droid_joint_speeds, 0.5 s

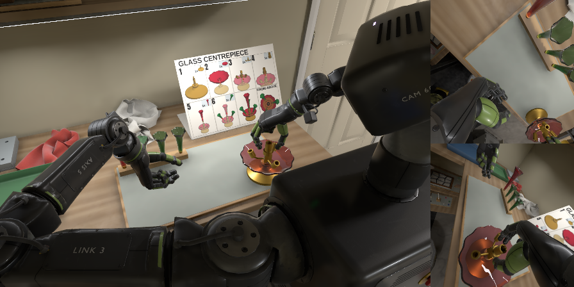R joints 117 45 -124 119 -91 33 -162, 430 -91 133, 0 0 -100, 56 83 0, 38, tips 15 20 124, 24 73 125, 6 73 125, -10 40 66, -21 39 60. L joints 89 71 -89 111 -68 71 -52, 420 208 155, 3 -91 -41, 1 -41 91, 22, tips 15 -28 124, 24 -65 125, 6 -66 125, -10 -41 66, -21 -39 59. Torso joints 431. Base. Camera -135 324 700, 71 -30 -63, -39 -92 0

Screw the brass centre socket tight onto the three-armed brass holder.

[-0.08, -0.01, -0.03, -0.01, -0.10, -0.06, 0.03, 0.77, 0.000, 0.005, 0.000, 0.000, -0.013, 0.000, 0.000, -0.013, 0.000, 0.000, 0.000, 0.000, 0.000, 0.000, 0.000, 0.00, 0.00, 0.00, 0.00, 0.00, 0.00, 0.00, 0.77, 0.000, 0.000, 0.000, 0.000, 0.000, 0.000, 0.000, 0.000, 0.000, 0.000, 0.000, 0.000, 0.000, 0.000, 0.000, 0.000, 0.000, 0.000, 0.000]
